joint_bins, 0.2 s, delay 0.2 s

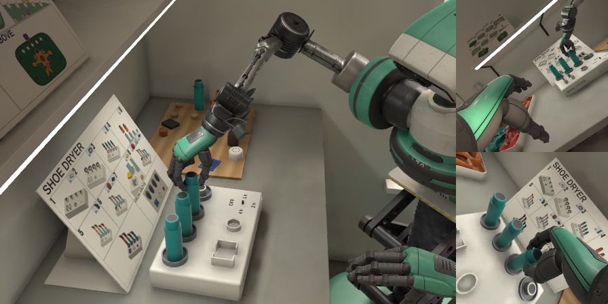R joints -34 139 50 92 86 -57 62, 667 -226 148, 2 1 -100, 98 -21 2, 28, tips 14 25 124, 23 67 125, 5 68 126, -10 43 56, -22 42 51. L joints 30 56 10 115 101 -57 -29, 553 246 192, 41 -46 -79, -53 59 -62, 96, tips 15 12 123, 21 -106 124, 4 -106 125, -13 -107 122, -28 -104 102. Torso joints 130. Base. Camera 1053 578 806, -43 -72 -54, -86 51 1

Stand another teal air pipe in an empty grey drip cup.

127 129 128 127 128 128 128 34 128 128 128 128 127 127 128 128 128 128 128 128 128 128 128 129 128 127 128 128 128 128 255 128 128 128 128 128 128 128 128 128 128 128 128 128 128 128 128 128 128 128
